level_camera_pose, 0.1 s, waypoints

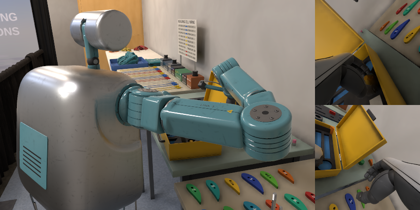R 254 365 843, 0 100 0, 67 0 74, 44, tips 15 17 125, 21 76 126, 4 76 125. L 116 509 965, 0 100 6, -96 2 -28, 27, tips 15 -23 124, 20 -66 125, 3 -64 125. Base. Camera 1347, -1 33 95, 100 5 0
R563591461500600500567500574044t500500500i500500500m500500500 L529627491500600506404502472027t500500500i500500500m500500500 B500500500

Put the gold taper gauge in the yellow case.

R563591461501600499567500575043i500499500m500499500 L528627491502600501404502472013t503479494i499514495m501507498 B500499500
